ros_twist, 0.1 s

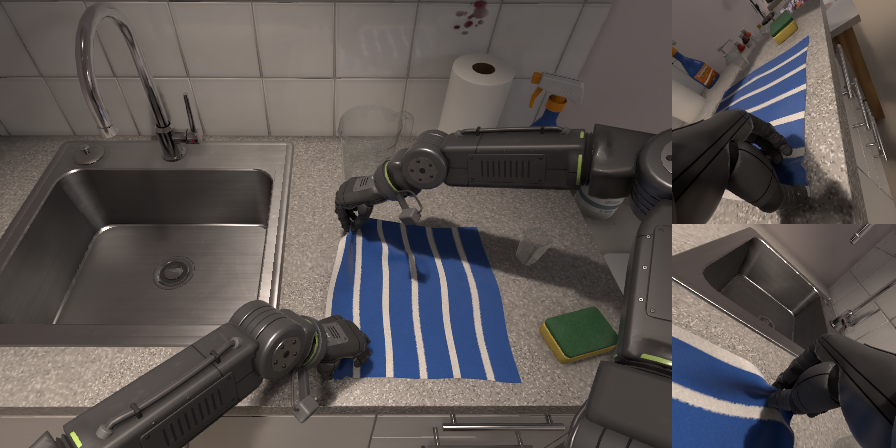R 531 -342 58, 6 3 -100, 86 50 7, 0, tips 12 34 106, 16 44 106, 2 41 106, -11 38 102, -24 40 92. L 375 -163 13, 0 0 -100, 25 97 0, 33, tips 13 -17 105, 18 -62 106, 3 -62 105, -10 -62 102, -23 -64 92. Camera 209 24 633, 45 -46 -76, -71 -70 1

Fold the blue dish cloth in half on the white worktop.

right_twist: {linear: {x: 0.000, y: 0.000, z: 0.000}, angular: {x: 0.00, y: 0.00, z: 0.00}}
right_gripper: {position: 0.000}
right_thumb: {thumb_x: 0.000, thumb_y: 0.000, thumb_z: 0.000}
right_index: {index_x: 0.000, index_y: 0.000, index_z: 0.000}
right_middle: {middle_x: 0.000, middle_y: 0.000, middle_z: 0.000}
right_ring: {ring_x: 0.000, ring_y: 0.000, ring_z: 0.000}
right_little: {little_x: 0.000, little_y: 0.000, little_z: 0.000}
left_twist: {linear: {x: 0.008, y: -0.008, z: 0.001}, angular: {x: 0.00, y: 0.00, z: 0.00}}
left_gripper: {position: 0.024}
left_thumb: {thumb_x: -0.005, thumb_y: -0.021, thumb_z: 0.001}
left_index: {index_x: 0.005, index_y: 0.021, index_z: 0.000}
left_middle: {middle_x: 0.000, middle_y: 0.028, middle_z: 0.000}
left_ring: {ring_x: 0.000, ring_y: 0.026, ring_z: 0.000}
left_little: {little_x: 0.000, little_y: 0.026, little_z: 0.000}
